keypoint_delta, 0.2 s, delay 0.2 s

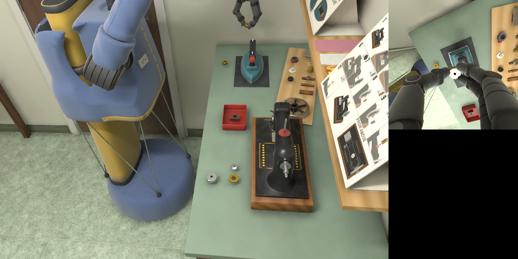R 178 799 1513, -1 100 0, 84 0 -54, 13, tips 0 -18 174, 15 15 176, -15 20 177. Base. Camera 1801, -7 70 71, 100 9 0

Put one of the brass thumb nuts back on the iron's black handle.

R522501484511500489493500512t500522490i500485494m500477490 B500500500
